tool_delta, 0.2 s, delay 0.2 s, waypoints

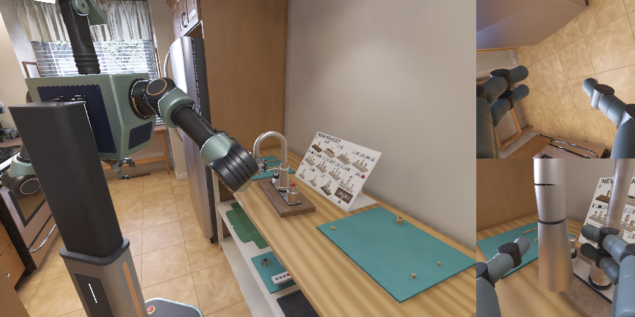R 67 420 1001, 45 4 89, 89 -2 -45, 56, tips 0 -37 145, 12 36 146, -12 36 146. L -655 530 1210, 16 74 65, -11 67 -73, 60, tips 0 39 145, 12 -38 146, -12 -38 146. Base. Camera 1498, -2 37 93, 100 5 0

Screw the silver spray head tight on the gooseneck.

R500497501453500503499t500500500i500499500m500500500 L500500500500500500501t500500500i500500500m500500500 B500500501
